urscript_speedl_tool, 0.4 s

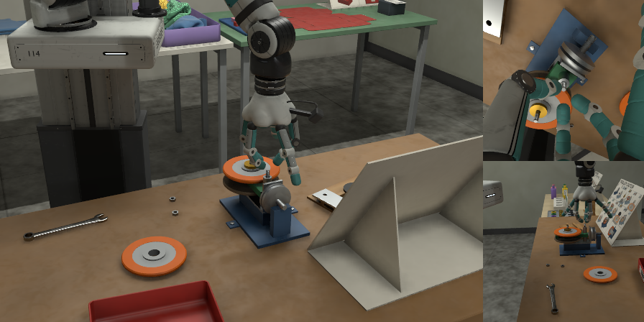R 57 517 1037, 0 100 0, -99 0 -12, 20, tips 0 -17 144, 108 -35 133, 11 15 144, -11 15 144, -107 -35 134. Camera 664, 0 45 89, 100 -1 0

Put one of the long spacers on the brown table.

speedl(in_tool([0.003, 0.000, 0.022, 0.00, 0.00, 0.00]), a=5)
rq_move(210)
set_thumb([0.000, -0.017, 0.011])
set_index([0.014, -0.006, -0.012])
set_middle([0.009, 0.012, 0.009])
set_ring([-0.010, 0.013, 0.009])
set_little([-0.011, -0.006, -0.012])
